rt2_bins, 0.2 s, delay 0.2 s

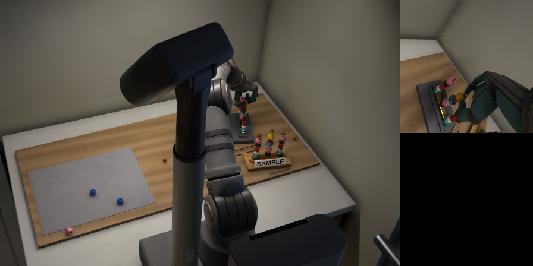R 537 -288 121, -7 -2 -100, 12 -99 1, 9, tips 14 23 91, 15 52 92, 6 38 54. Base. Camera -589 386 1160, 68 -31 -67, -38 -92 5

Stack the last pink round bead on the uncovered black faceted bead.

0 126 134 146 128 128 133 174 127 125 128 127 132 127 128 128 130 128 128 128
